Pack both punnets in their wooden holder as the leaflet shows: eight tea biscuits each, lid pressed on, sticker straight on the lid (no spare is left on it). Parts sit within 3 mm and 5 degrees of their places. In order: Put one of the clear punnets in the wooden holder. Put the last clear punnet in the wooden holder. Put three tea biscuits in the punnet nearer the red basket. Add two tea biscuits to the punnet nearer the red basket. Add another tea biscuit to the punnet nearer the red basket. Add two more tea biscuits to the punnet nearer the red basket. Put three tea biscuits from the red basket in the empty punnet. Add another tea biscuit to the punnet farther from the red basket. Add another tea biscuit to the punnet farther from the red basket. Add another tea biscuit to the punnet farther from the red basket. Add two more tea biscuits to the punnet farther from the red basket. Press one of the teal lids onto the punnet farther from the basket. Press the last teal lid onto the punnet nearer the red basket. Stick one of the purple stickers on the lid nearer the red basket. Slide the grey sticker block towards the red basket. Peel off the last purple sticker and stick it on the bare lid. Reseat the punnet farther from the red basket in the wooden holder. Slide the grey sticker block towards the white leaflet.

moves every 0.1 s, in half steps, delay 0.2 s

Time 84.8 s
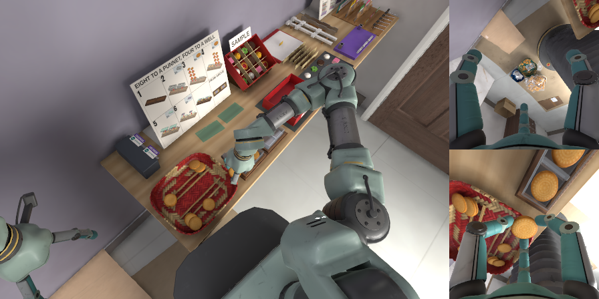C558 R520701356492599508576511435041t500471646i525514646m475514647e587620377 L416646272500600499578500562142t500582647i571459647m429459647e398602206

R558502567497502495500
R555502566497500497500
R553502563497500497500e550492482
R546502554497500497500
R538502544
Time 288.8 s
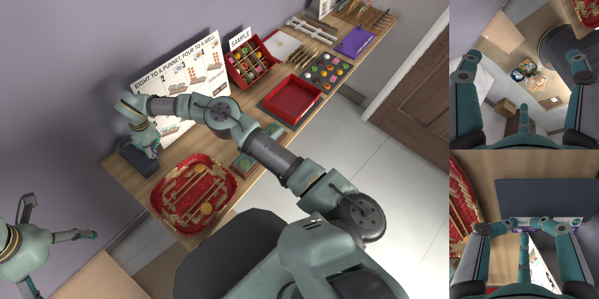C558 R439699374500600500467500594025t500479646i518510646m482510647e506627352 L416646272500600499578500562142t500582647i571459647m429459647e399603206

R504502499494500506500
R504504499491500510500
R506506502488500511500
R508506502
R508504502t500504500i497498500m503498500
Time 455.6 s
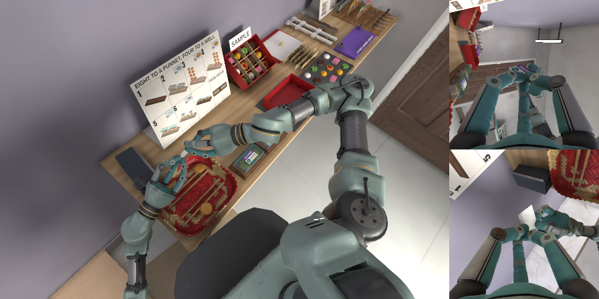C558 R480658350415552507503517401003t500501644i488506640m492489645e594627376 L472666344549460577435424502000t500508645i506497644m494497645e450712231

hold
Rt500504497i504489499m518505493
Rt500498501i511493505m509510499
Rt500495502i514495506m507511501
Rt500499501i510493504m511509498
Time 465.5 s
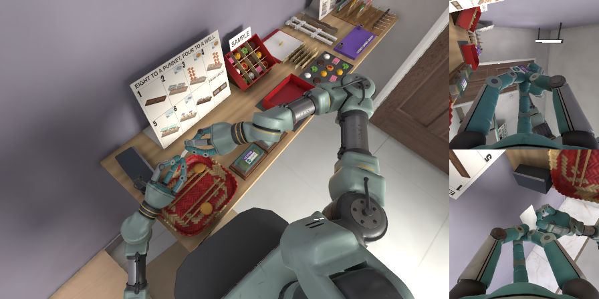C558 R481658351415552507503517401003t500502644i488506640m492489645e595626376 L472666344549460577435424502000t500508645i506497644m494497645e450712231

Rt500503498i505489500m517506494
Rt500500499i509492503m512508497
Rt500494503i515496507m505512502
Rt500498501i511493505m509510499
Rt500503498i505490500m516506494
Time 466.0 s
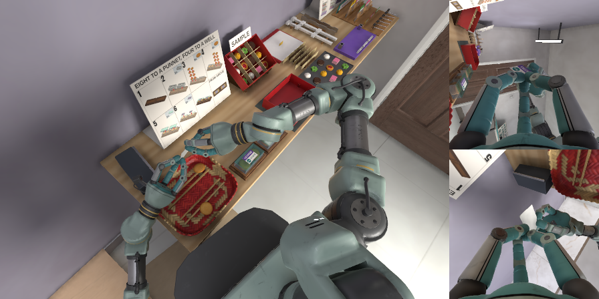C558 R481658351415552507503517401003t500501644i488506640m491490645e595626376 L472666344549460577435424502000t500508645i506497644m494497645e450712231

Rt500499500i509492503m512509497 Lt501494497m508504495
Rt500502499i506491501m515507495
Rt500508495i500487496m521503490
Ri499486495m522502489
Rt500506496i501488497m520504491
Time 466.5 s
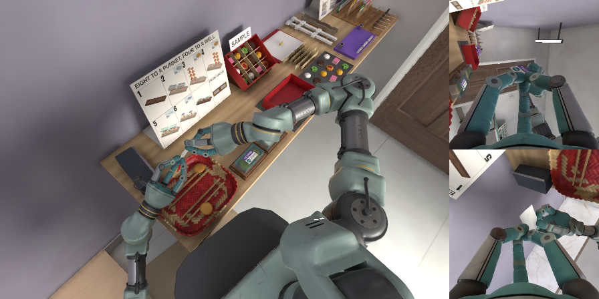C558 R481658351415552507503517401003t500501644i488506640m491490645e595626376 L472666344549460577435424502000t500508645i506497644m494497645e450712231

Rt500506496i501487497m520504491
Rt500507496
Rt500506496
Rt500503498i505490500m516506494
Rt500501500i508491503m513508497
Ri508491502m514507496
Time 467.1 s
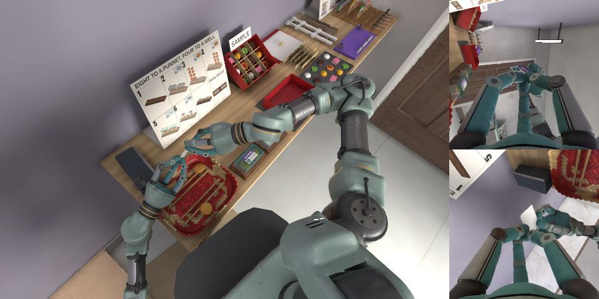C558 R481658351415552507503517401003t500502643i488506639m492489645e595626376 L472666344549460577435424502000t500508644i506497644m494497645e450712231

Rt500499500i509492503m512508497 Lt501495498i493505496m507504496
Rt500494503i515496507m505512502
Rt500495502i514495506m507511501
Rt500502498i506490501m515507495
Rt500500499i509492503m512508497
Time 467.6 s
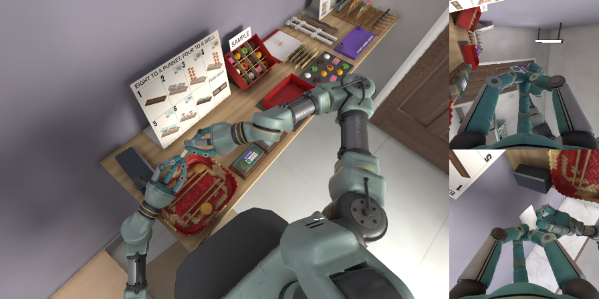C558 R481658351415552507503517401002t500501644i489507640m491490646e595626376 L472666344549460577435424502000t500508645i506497644m494497645e450712231

Rt500504497i504489499m517505493
Rt500510494i497485494m525501487
Rt500513492i494484491m527500484
Rt500512493i495484492
Rt500506497i502488498m520504492
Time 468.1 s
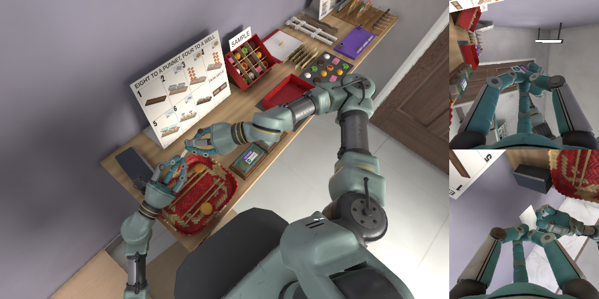C558 R481658351415552507503517401003t500501643i488506639m492489645e595626376 L472666344549460577435424502000t500508645i506497644m494497645e450712231

Rt500503498i505489500m516506494
Rt500496502i513494506m507511501
Rt500494503i516496507m505513502
hold
hold
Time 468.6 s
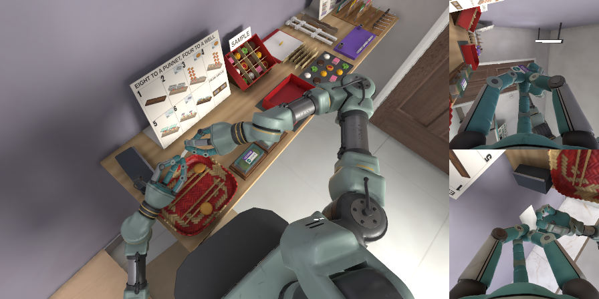C558 R481658351415552507503517401004t500502644i488506640m491490645e595626376 L472666344549460577435424502000t500508645i506497644m494497645e450712231

hold
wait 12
Lt501494497i493504496
hold
hold
hold
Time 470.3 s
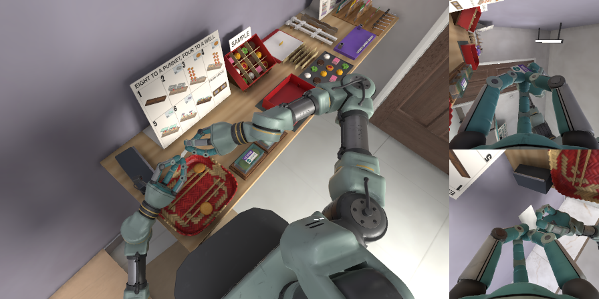C558 R481658351415552507503517401002t500501644i489507640m491490646e595626376 L472666344549460577435424502000t500508645i506497644m494497645e450712231

hold
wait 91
Lt501494497m506504497
hold
hold
hold
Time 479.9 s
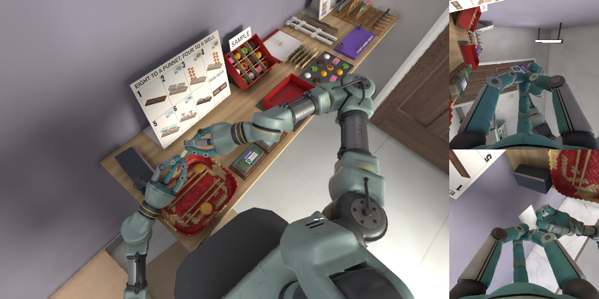C558 R481658351415552507503517401002t500501644i489507640m490490646e595626376 L472666344549460577435424502000t500508645i506497644m494497645e450712231

hold
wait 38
R504500499
R510496501
R522490505
R533486508t500495502i513498506m505510500
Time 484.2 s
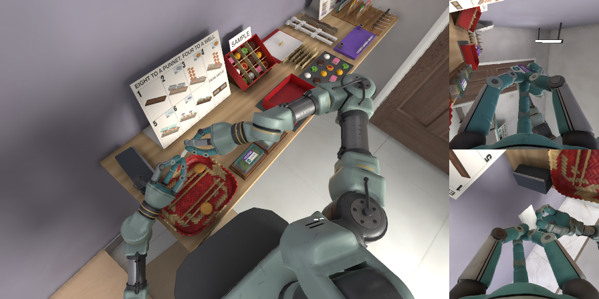C558 R481658351415552507503517401002t500501644i489507640m490490646e595626375 L472666344549460577435424502000t500508645i506497644m494497645e450712231

R548486515501502496500t500493502i515498506m503510500
R560490523502504492500
R576498533502506486500t500484503i522502507m496515502
R587508543502508480500t500491503i518500507m501513502e579480462
R596514548504508476500t500485502i521503506m497515501e581482457
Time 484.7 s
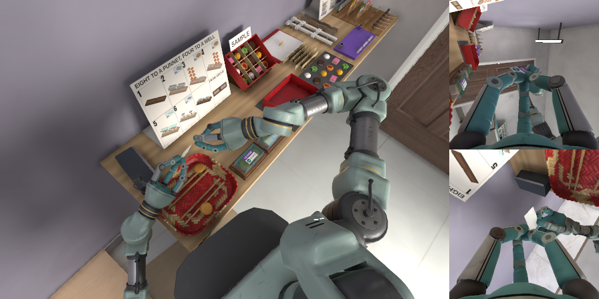C558 R490655355417555509501518402002t500497644i492507641m488492646e606624371 L472666344549460577435424502000t500508645i506497644m494497645e450712231

R599516551504508474500t500496501i509500502m501506500
R603518552505508472500t500489500i512504501m492508500
R603518552503510472500t500497500i505501500m498503500 L501500498
R602520549503510472500t500490500i510505500m491506500
R602522548503510472500t500498500i503501500m497502500
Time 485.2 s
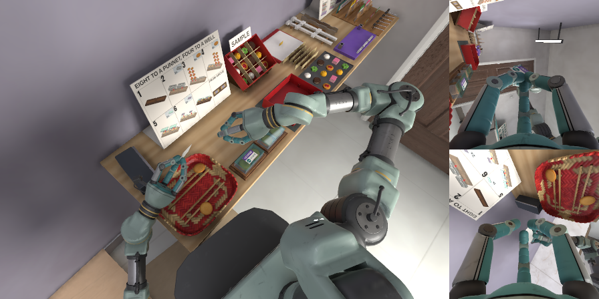C558 R510658366428568515499520402020t500481647i515509647m485509647e623623362 L472666344549460577435424502000t500508645i506497644m494497645e450712231

R603522546505510472500t500490500i509505500m491505500 Lt501494497m506505496
R604524542505510472500t500497500i503502500m497502500
R602526541503510472500t500490500i509505500m491505500
R601526539503510472500t500498500i503502500m497502500
R593524536504508474500t500490500i509505500m491505500
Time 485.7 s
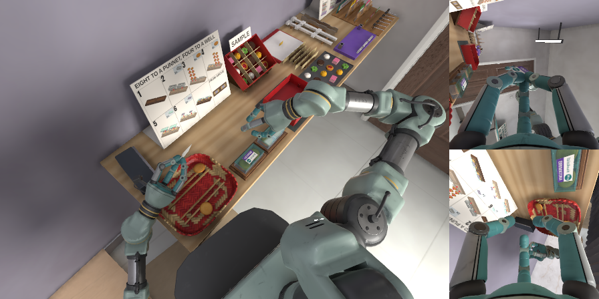C558 R529663374442579520496523403036t500473647i523513647m478513647e632625355 L472666344549460577435424502000t500508645i506497644m494497645e450712231

R584522533504508476500t500498500i503502500m497502500
R571520527502506480500t500490500i509505500m491505500
R558516523503506484500t500498500i502501500m497501500
R541512515502504488500t500490500i509505500m491505500
R528508511t500485500i513508500m486508500
